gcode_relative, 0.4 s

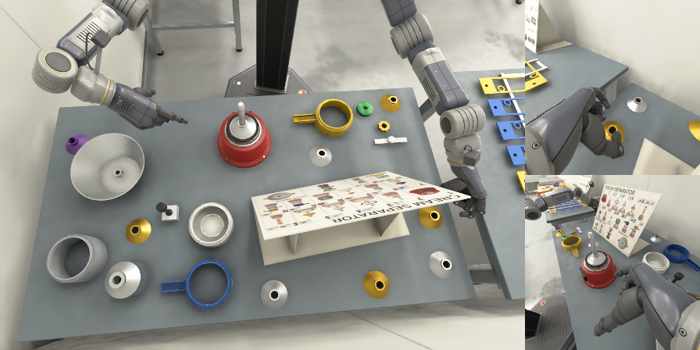R 546 -199 172, -53 27 -80, 54 84 -8, 72, tips 15 -12 123, 15 106 124, 6 43 74, -10 40 66, -21 39 59. L 665 564 82, 57 -20 -79, -32 -95 1, 32, tips 15 -15 108, 16 -80 109, 6 -44 74, -10 -40 66, -22 -39 60. Base. Camera 900 96 791, -33 -4 -94, -17 98 2

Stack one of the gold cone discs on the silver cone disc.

T1 G91 G1 X0.0 Y0.0 Z0.0 A0.0 B0.0 C0.0 S71.9
T2 G91 G1 X3.4 Y5.2 Z-35.5 A-0.1 B-0.5 C2.7 S32.5
